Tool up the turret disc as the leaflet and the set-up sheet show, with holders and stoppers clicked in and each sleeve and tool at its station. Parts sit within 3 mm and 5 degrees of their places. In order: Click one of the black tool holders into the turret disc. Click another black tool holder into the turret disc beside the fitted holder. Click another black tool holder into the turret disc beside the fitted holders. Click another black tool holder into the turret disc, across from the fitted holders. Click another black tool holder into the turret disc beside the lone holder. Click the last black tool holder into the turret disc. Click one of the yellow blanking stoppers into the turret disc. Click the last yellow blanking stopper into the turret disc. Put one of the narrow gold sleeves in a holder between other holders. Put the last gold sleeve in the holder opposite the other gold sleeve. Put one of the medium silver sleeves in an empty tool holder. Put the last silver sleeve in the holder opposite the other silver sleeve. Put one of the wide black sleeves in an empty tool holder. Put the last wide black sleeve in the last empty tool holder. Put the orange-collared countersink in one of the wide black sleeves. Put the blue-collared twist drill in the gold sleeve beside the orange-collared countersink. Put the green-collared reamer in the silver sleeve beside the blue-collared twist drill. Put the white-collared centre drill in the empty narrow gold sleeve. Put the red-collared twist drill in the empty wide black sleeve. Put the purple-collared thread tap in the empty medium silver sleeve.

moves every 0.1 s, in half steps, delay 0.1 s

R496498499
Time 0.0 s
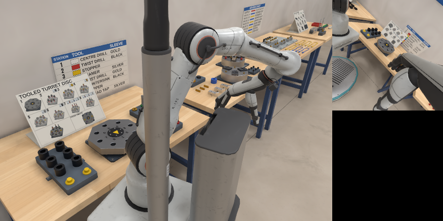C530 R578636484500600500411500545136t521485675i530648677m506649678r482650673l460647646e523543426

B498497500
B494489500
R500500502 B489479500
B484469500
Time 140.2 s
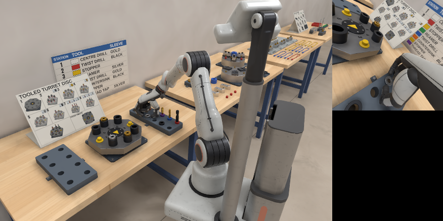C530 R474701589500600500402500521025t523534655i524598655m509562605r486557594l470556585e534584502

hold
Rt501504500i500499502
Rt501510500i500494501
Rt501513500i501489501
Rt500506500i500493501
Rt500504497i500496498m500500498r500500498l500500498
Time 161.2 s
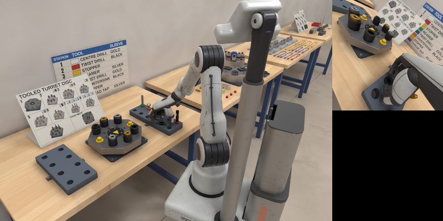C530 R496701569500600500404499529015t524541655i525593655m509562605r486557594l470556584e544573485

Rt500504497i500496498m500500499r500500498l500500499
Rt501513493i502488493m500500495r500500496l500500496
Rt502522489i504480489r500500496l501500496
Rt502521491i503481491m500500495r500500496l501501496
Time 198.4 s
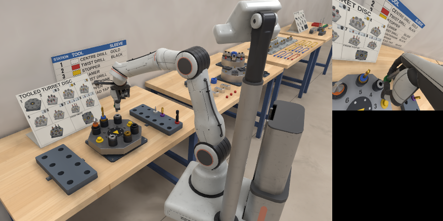C530 R435668560497600499477500597009t525546654i525589655m509564589r486561580l469559572e527571470

R502498500
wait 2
R502516500
R502534500
R502536500
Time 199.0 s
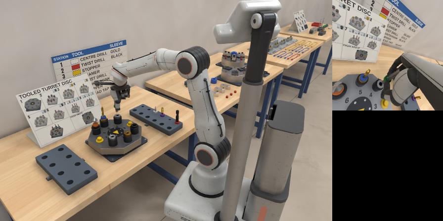C530 R435671560497600499477500597009t525546654i525589655m509564589r486561580l469559572e526572470

R502526498
R502512498
hold
hold
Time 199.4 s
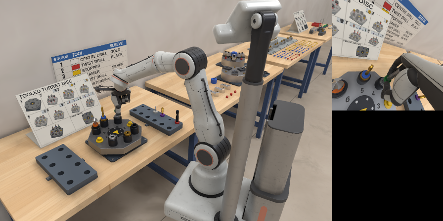C530 R435676560497600499477500597009t525546654i525589655m509564589r486561580l469559572e525572471

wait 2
R502506500
R502516500
R502524500
R502526500
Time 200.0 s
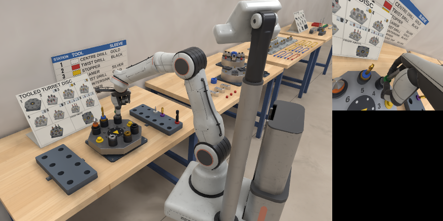C530 R435679560497600499477500597009t525546654i525589655m509564589r486561580l469559572e524573472

R502518498
hold
hold
Rt502515494i503485493
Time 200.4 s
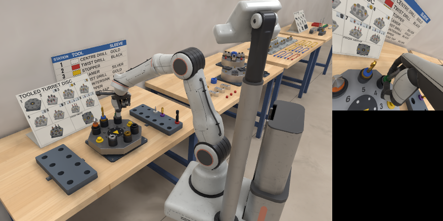C530 R435682560496600499477500597009t525546654i525589655m509564589r486561580l469559572e523573473

Rt501505498i501494498
R502498500t500499500i499500500
R502496500t500499500i499501500
R502490500t500499500i500502500
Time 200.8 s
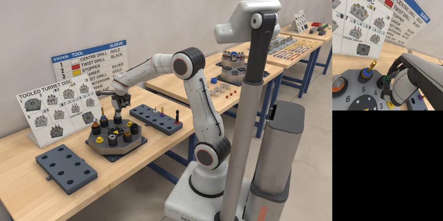C530 R435682560496600499477500597011t525544654i525590655m509564589r486561580l469559572e523573473

R504484501t500498500i500502500
R514472509t499494500i499505500m500499503r500499502l500499502
R526468519t499493500m500499508r500500505
R546476535500500498500i499504501m500499508r500499506l500499506
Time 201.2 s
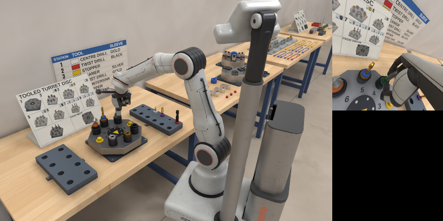C530 R436677562496600499477500597017t524540654i524594655m509564591r486560581l469558573e525572472

R563488548m500500509r500495506l502496506
R575498558t500499501m500499508r500496506l501498507
R582504563502500498500m500499507r500499506l500501504
R585508564r500501505l500501504
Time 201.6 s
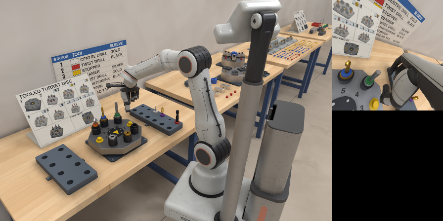C530 R451676573498600499477501597021t524536655i524597656m509562603r486556589l469555581e530572474

R585506566r500500503
R585506566r500500502
R583508565502500498500l501499501
R580508563
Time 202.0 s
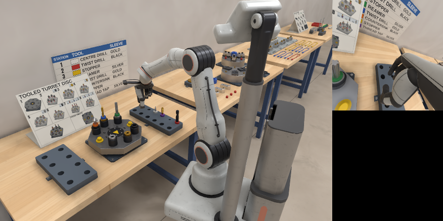C530 R469678588498600499477501597021t524536655i524597656m509562605r486557593l469556584e533572479

R576510560
R563516546502502498500
R548520535
R526518519
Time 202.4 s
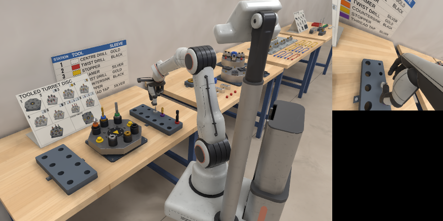C530 R484681600500600499477501597021t524536655i524597656m509562605r486557594l470555584e535574485

R514516507
hold
R502502498502500500500
hold
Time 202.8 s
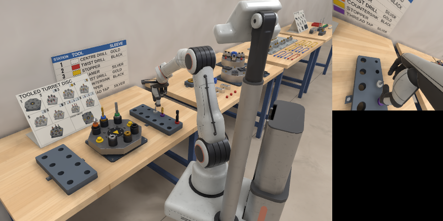C530 R487684603500600499477501597021t524536655i524597656m509562605r486557594l470555584e535575486

hold
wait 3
R500498498
hold
R500498498
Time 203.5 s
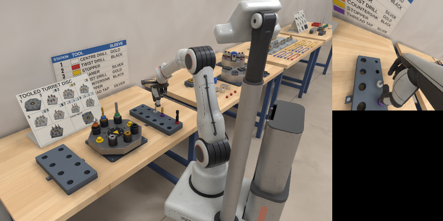C530 R487684602500600500477500597021t524536655i524597656m509562605r486557594l470555584e535575486

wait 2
R502516498
R501534496
R499546496
R500544498
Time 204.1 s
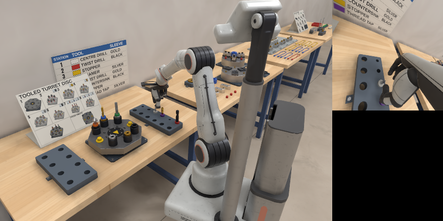C530 R487689602500600500477500597021t524536655i524597656m509562605r486557594l470555584e534576488

R502546498
R502542498
R502532498
R502522498
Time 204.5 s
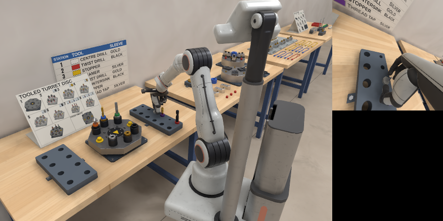C530 R486700602500600499477501597021t524536655i524597656m509562605r486557594l470555584e533578493

R502508500
R502506498
hold
Ri499502502
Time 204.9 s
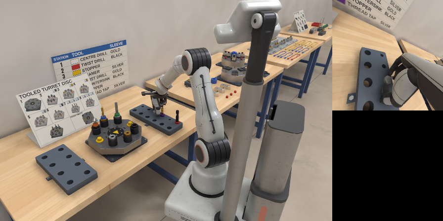C530 R486701602500600500477500597021t524536655i524596655m509562605r486557594l470555584e532579493

Rt501503500i500499502
Rt501508500i501493501
Rt500504499i500497500
Rt501513495i502488495m500500497r500500497l500501497
Rt502521491i503481491m500500495r500500496l501500496
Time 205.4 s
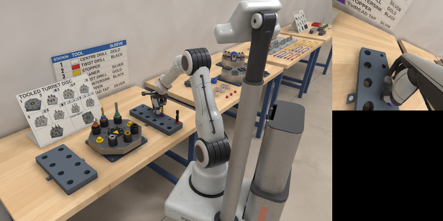C530 R486701603500600500477500597011t524543653i525590654m509562604r486557593l470555584e532579493

Rt503523490i504479490r500500496l501501496
Rm500500495r500500496l501501496
Rt503522490i504478490m500500496r500500496
Rm500500496r500501496l500501497
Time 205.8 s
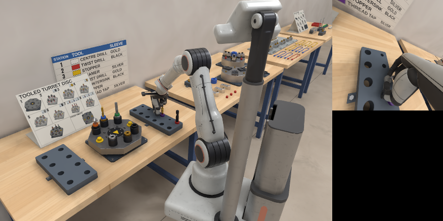C530 R486701602500600500477500597008t525546653i525589654m509562597r486557587l470557578e532579493

R502494498m500500496r500501496l500501497
R502486498
R500470498t502522489m500500496r499501496l500501497
R500458498m500501496l500501497
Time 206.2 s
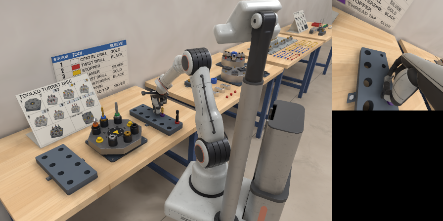C530 R486698602500600500477500597008t525546654i525589655m509562593r486558583l470558575e533578491

R500452498
R499450494t502521490i504479489m500502498r500502498l500501499
R491448477500498500500
R485452456500494500500
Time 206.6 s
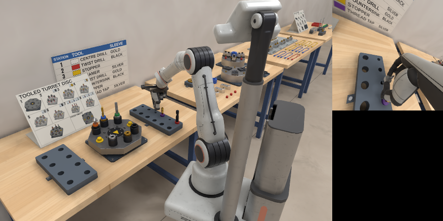C530 R486688600500600500477500597009t525546654i525589655m509564589r486560580l469559573e535575486

R476458432500492500500t502520491i504480490r499502499
R468466415498490500500
R465470407498488498500
R464474405498488498500t502519491
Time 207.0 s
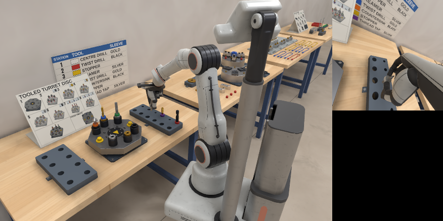C530 R479680583500600501469499595009t524546654i525589655m509564589r485561580l469560573e539570472

R464474403498488500500
R466476405498488500500i503481490
R464476403496488501500
R464476403496488501500
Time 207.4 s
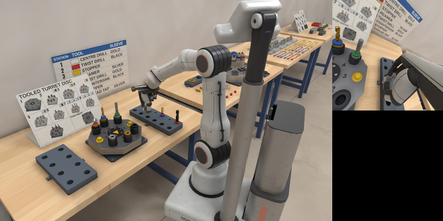C530 R471675562500600501461499592009t524546654i525589655m509564589r485561580l469560573e545567458

R464476403498488500500
R463474401496488499500
R464476403496488499500
R462476404496488501500
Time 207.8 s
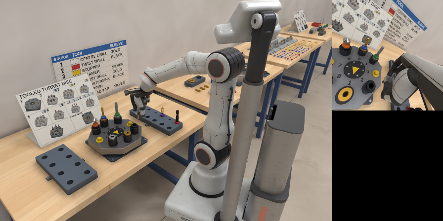C530 R464669541501600502453499589009t524546654i525589655m509564589r485561580l469560573e553567448

R465478407496488501500
R468482415496490501500
R473492428496492501500
R478502445496492501500
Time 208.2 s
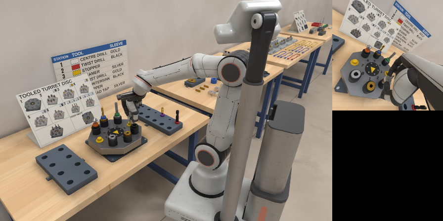C530 R457666523500600502447499585009t524546654i525589655m509564589r485561580l469560573e561567445

R487512466
R492514483
R497510495
hold
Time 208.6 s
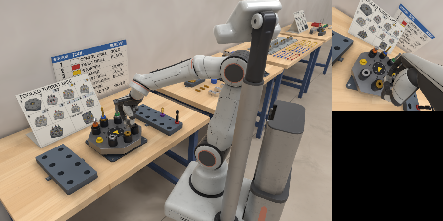C530 R455668518500600500446500584009t524546654i525589655m509564589r485561580l469560573e561567445

hold
hold
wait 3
R500498502
hold
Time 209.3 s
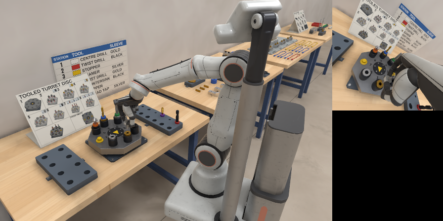C530 R455668518500600500445500584009t524546654i525589655m509564589r485561580l469560573e561567445

hold
hold
R500512500
R500524500
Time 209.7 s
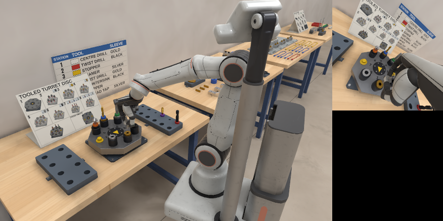C530 R455669518500600500446500584009t524546654i525589655m509564589r485561580l469560573e560567445

R500524500
R502518500
R502520500
R502522500
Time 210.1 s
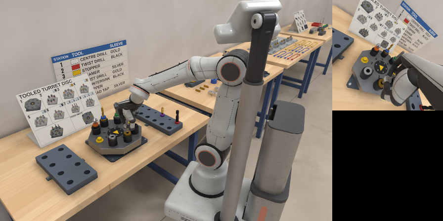C530 R455674518500600500446500584009t524546654i525589655m509564589r485561580l469560573e558567447

R502514500
hold
hold
hold
R500508500
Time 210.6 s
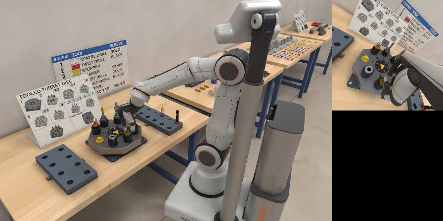C530 R455676518500600500446500584009t524546654i525589655m509564589r485561580l469560573e557567447

R500518500
R500526500
R502526500
R502518500
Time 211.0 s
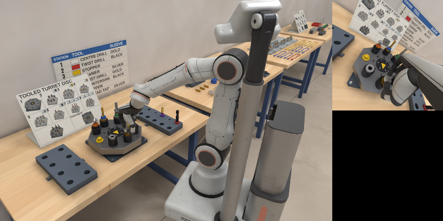C530 R455681518500600500445500584009t524546654i525589655m509564589r485561580l469560573e555567449

hold
Ri504480490
hold
Rt502515493i503484492
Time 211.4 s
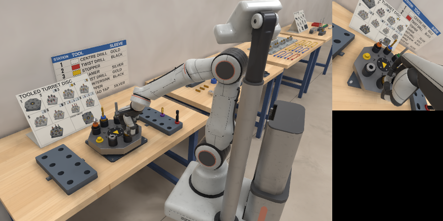C530 R455682518499600500445500584009t524546654i525589655m509564589r485561580l469560573e555567449

Rt501505498i501494498
R500500500500498498500t500499500i499500500
Rt500499500i500501500
R502498500t500499500i500502500
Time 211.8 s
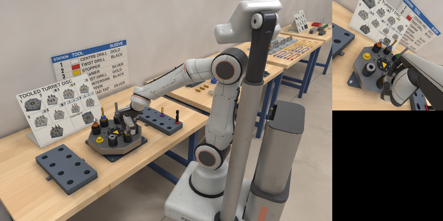C530 R454682518500600500445500583011t524544654i525589655m509564589r485561580l469560573e555567449

R502494500t500499500i500503500
R502486502t499494501i499506500m500499502r500499502l500499502
R510476510t499493500i499506500m500499508r500500505l500500504
R522468520i499504501m500497511r500499506l500498505
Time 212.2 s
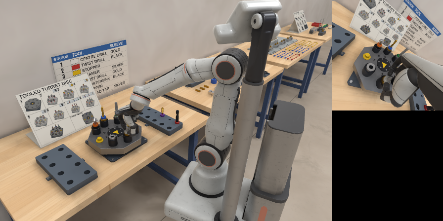C530 R455680518500600500445500583017t524540655i524595655m509564591r485561581l468559574e556567448

R541474532498500502500t500498500m500498510r500499504l501497508
R558484545i500500501m500500507r501496506l502497505
R569496555m500501505r500498507l501498504
R576502562498502500500r500498505l501500503
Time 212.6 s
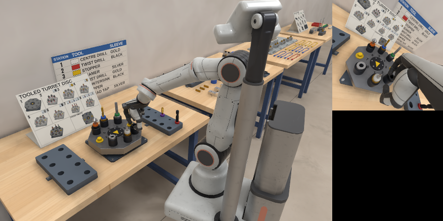C530 R465675527499600499445500583021t524536654i524597656m509562603r486558589l470556581e560568442

R579506565498502502500r500500503
R581506567r500500502l501500502
R583506567500500500500
R581506565500500500500
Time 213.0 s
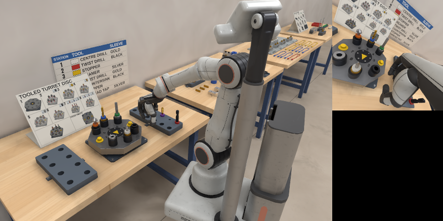C530 R482677541497600498445500584021t524537655i524597656m509562605r486557593l470556585e556567440

R578508563
R579508565500500500500
R581508565
R581508565500500500500
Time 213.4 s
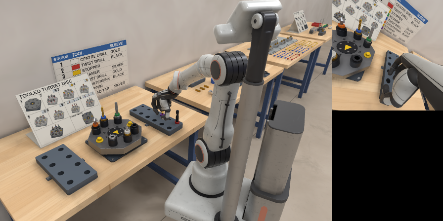C530 R499678556495600496445500584021t524537655i524597656m509562605r486557594l470555585e551567447

R576510560
R569512555500500500500
R556516546
R541520532
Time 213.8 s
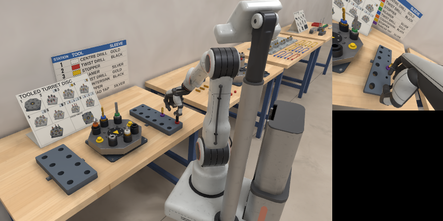C530 R515680569494600496445500583021t524537655i524597656m509562605r486557594l470555585e549567459

R524520518
R509516506
R502508500
hold
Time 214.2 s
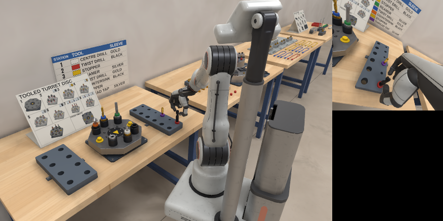C530 R520684573494600496445500583021t524537655i524597656m509562605r486557594l470555585e549567463

hold
hold
hold
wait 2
R498500498
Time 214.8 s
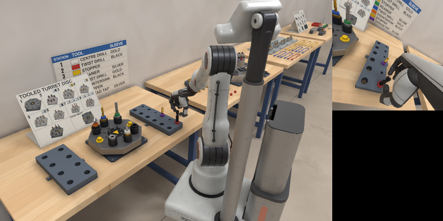C530 R520685572495600496445500583021t524537655i524597656m509562605r486557594l470555585e549567462

hold
hold
hold
R500516498
R498534498
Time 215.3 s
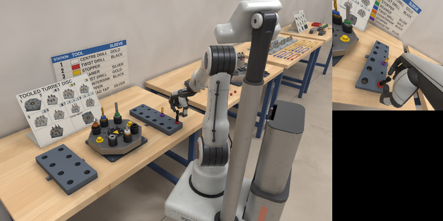C530 R520685572495600496445500583021t524537655i524597656m509562605r486557594l470555585e549567463

R498546498
R500548500
R500546498
R500542498m499500500
